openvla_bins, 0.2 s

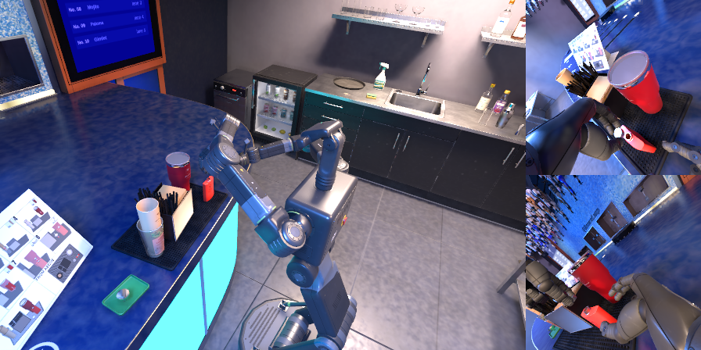R -219 -12 1426, -37 66 -65, -93 -27 26, 46, tips 15 16 124, 24 78 125, 7 77 125, -10 40 66, -21 39 60. L -236 -24 1326, -6 81 59, 73 -36 58, 12, tips 15 -32 124, 24 -61 125, 7 -57 126, -10 -41 60, -21 -40 55. Base. Camera 948, 7 -80 -59

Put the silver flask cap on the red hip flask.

128 128 128 128 128 128 123 128 128 128 128 128 128 128 128 128 128 128 128 128 128 128 126 127 130 128 127 128 0 128 128 128 128 128 128 128 128 128 128 128 128 128 128 128 128 128 128
